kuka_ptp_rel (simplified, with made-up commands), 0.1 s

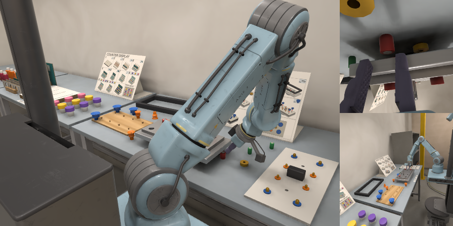R joints 30 40 30 121 23 35 -134, 487 57 905, 0 56 -83, -100 -1 0, 31. Torso joints 530. Base. Camera -245 -325 1370, 69 62 -37, 66 -75 -4

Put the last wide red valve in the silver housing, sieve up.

PTP_REL {A1 0.12, A2 0.17, A3 0.07, A4 0.06, A5 0.21, A6 -0.20, A7 -0.02}
